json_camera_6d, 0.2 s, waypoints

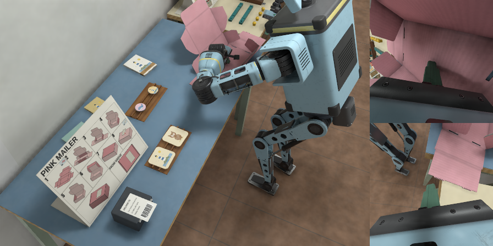R 489 -540 2031, -31 90 30, -95 -27 -17, 0. L 237 -341 1876, 37 8 92, -44 89 10, 0. Base. Camera 2041, 0 -64 -77
{"right": {"position": [0.489, -0.540, 2.031], "rotation": [0.069, 0.336, -0.939, -0.948, -0.271, -0.166], "gripper": 0.000}, "left": {"position": [0.237, -0.341, 1.876], "rotation": [0.817, 0.442, -0.369, -0.438, 0.893, 0.100], "gripper": 0.000}, "base": [0.000, 0.000, 0.000]}

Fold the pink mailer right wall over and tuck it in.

{"right": {"position": [0.489, -0.539, 2.033], "rotation": [0.191, 0.377, -0.906, -0.934, -0.214, -0.287], "gripper": 0.000}, "left": {"position": [0.238, -0.334, 1.885], "rotation": [0.818, 0.437, -0.375, -0.440, 0.894, 0.083], "gripper": 0.000}, "base": [0.000, 0.000, 0.000]}
